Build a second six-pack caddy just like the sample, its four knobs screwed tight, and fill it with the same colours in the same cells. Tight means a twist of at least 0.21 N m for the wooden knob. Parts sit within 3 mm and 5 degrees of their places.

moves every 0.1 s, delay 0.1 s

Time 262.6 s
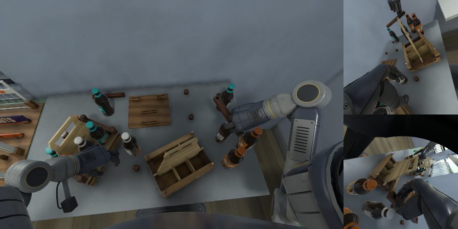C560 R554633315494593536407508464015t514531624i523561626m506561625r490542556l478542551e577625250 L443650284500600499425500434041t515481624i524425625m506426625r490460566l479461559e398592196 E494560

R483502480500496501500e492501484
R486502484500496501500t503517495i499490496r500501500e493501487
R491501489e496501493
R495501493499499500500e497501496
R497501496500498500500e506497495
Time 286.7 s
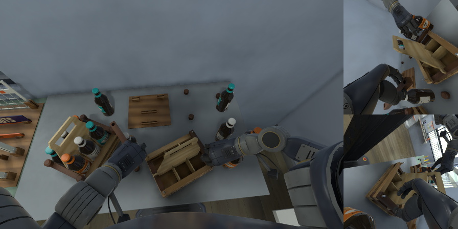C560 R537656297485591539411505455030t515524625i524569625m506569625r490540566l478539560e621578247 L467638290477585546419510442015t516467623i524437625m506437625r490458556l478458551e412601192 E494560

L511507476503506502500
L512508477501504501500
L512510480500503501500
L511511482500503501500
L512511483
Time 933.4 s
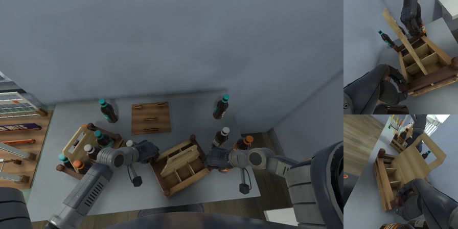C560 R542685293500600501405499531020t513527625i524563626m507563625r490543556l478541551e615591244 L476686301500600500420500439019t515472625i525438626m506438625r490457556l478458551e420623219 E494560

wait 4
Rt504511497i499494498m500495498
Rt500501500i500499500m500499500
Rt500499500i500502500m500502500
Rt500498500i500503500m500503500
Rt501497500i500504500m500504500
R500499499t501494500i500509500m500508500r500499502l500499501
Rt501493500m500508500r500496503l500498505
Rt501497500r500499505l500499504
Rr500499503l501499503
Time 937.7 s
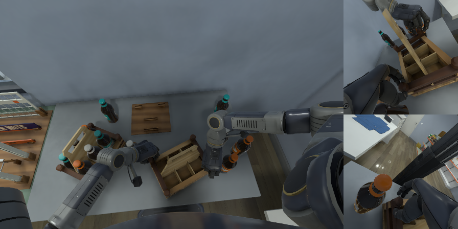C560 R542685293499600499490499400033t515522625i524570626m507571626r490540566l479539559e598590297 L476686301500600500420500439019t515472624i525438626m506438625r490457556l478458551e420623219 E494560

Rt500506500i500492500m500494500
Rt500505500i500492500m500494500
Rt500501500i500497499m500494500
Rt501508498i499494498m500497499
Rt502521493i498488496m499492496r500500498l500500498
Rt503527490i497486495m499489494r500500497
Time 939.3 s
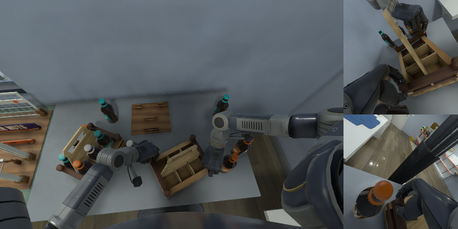C560 R543686292500600500473499404017t511529624i525560626m506564625r490541557l479541552e602591292 L476686301500600500420500439019t515472624i525438626m506438625r490457556l478458551e420622219 E494560

R499499499500507500500t509534486r499501499
R499499500500507500500r499501499l500501499
R499499500500507500500
R499499499501507500500t511534485r500501499
R499499499501507500500
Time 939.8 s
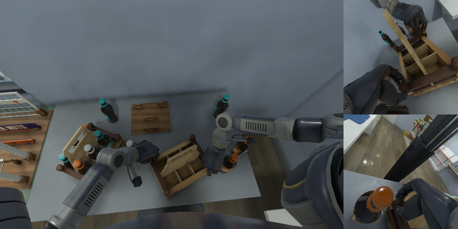C560 R543686292500600499461499408017t511530624i525560626m507564625r490542556l478542551e604591288 L476686301500600500420500439019t515472624i525438626m506438625r490457556l478458551e420622219 E494560

R499499499500507500500
R499499499500508500500
R499499499501508500500t512534485e505498495
R499499499501507500500
R500500499500507500500 Lt503486496
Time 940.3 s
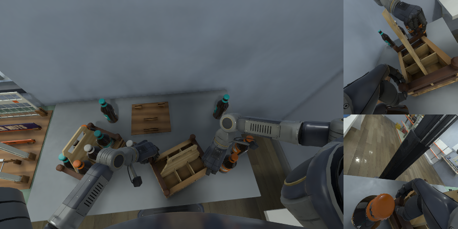C560 R543685292500600500451500413017t512530624i525560626m507564625r490543555l478542551e606591286 L476685301500600500420500439019t515472624i525438626m506438625r490457556l478458551e420622219 E494560

R500500499500507500500 Lt503484496i497511497m500504499
R499499499500507500500 Lt503488497i498510497m500502500
R499499499501506500500
R499499499501504500500
R499499499500503500500 Lt503486497m500502499
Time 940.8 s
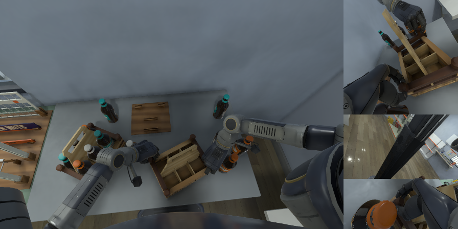C560 R543685292500600500441500419017t512530624i525560626m507564625r490543555l478542551e608591282 L476685301500600500420500439020t515472624i524438626m506438625r490457556l478458551e420622219 E494560

R499499500500503500500t513534485i495482492 Lt503484496m500503499
Lt504483495i497511496m500504498
R499499499501503500500 Lt504485496m500503499
R500499499501503500500 Lt504483495m500504498
R500499500500503500500 Lt503487497i499509497m500501499
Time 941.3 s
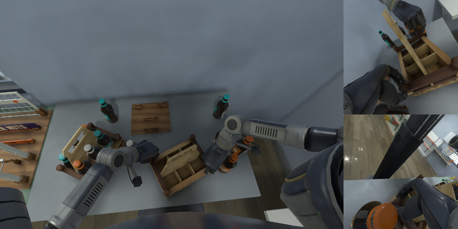C560 R543685292499600500438499422018t514529624i523561626m506564625r490543555l478542551e608592281 L476685301500600500420500439019t515472625i523438626m506438625r490457556l478458551e420622219 E494560

R499499500500503500500 Lt504486496i499510497m500502499
R499499500501503500500 Lt503487497i499509497
R499499500501503500500
R500499500500503500500 Lt503486496i498510497
R499499500500503500500 Lt504484496i498511497m500504499
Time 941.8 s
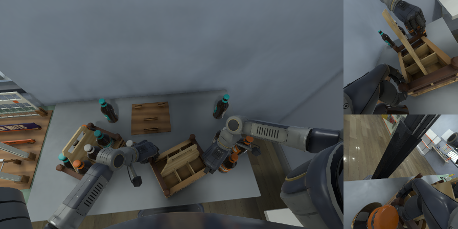C560 R543685293500600499435499424018t514530624i523561626m506564625r490543555l478542551e609592280 L476685301500600500420500439020t515472625i524438626m506438625r490457556l478458551e420623219 E494560

R499499500501503500500 Lt504482495i498512496
R499499499501503500500 Lt503488497i498509497m500502499
R499499499500503500500 Lt504486496i498510497m500502499
R499499499500503500500 Lt504484496m500503499
R499499499501504500500 Lt504482495i498512496m500504498
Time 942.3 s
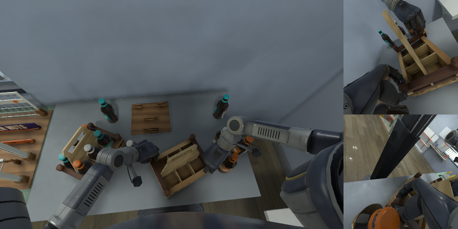C560 R543685293500600499432499427018t514530624i523561626m506564625r490543555l478542551e609592279 L476685301500600500420500439019t515472625i524438626m506438625r490457556l478458551e420622219 E494560

hold
R500499499500503500500
R499499499500503500500
R499499499500503500500
R499499499501503500500 Lt503487497i498509497m500501500
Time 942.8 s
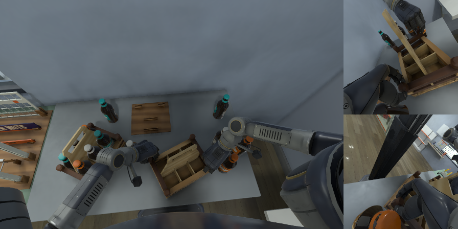C560 R543685293500600500429499430018t514529624i523561626m506564625r490543555l478542551e610592277 L476685301500600500420500439019t515472625i524438626m506438625r490457556l478458551e420622219 E494560

R499499499501504500500 Lt504486496m500502499
R500499499500505500500 Lt504484495i498511496m500503499
R499499499500507500500 Lt504482495m500504498
R499499499500508500500 Li498512496
R499499499501507500500e503498494 Lt503488497i498509497m500502499
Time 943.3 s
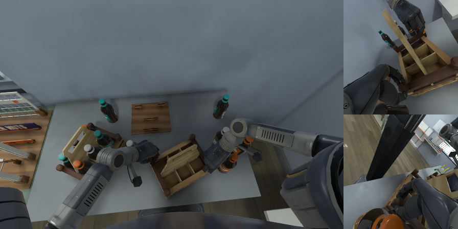C560 R543685293500600500423500436018t514529624i523561626m506564625r490543555l478542551e611592274 L476685301500600500420500439019t515472624i524438626m506438625r490457556l478458551e420622219 E494560

R499499499501505500500e502497497 Lt503487497i498510497
Lt504485496m500503499
Lt504483495i498511496m500504499
Lt504485496i499510497m500503499
R499499499500500500500 L499500499t504484496i498511497
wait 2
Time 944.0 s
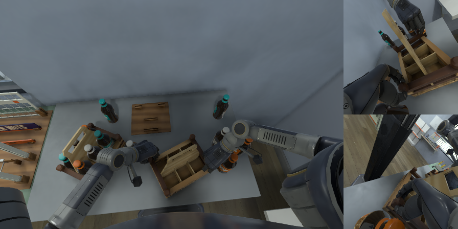C560 R543686293500600500420500440018t514529624i523561626m506564625r490543555l478542551e611592273 L476686301501600500420500439019t515472624i524438626m506438625r490457556l478458551e420623219 E494560

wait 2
R500500499500503500500 Lt503487497i499509497m500501500
R500500499500505500500
R500499499501505500500
R499499499501505500500 Lm500502499
R499500499500506500500
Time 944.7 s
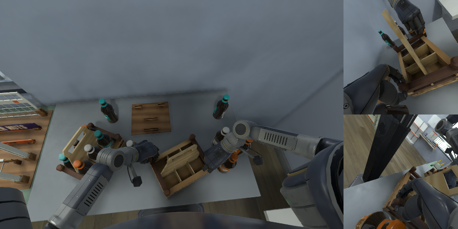C560 R543686293499600500418499443018t513530624i523561626m506564625r490543555l478542551e612592272 L476686301501600500420500439020t515472625i524438626m506438625r490457556l478458551e420623219 E494560

R499500499500506500500
R499499499500506500500
R499499499500505499500
hold
R499500499501502500500t514534485i498481493
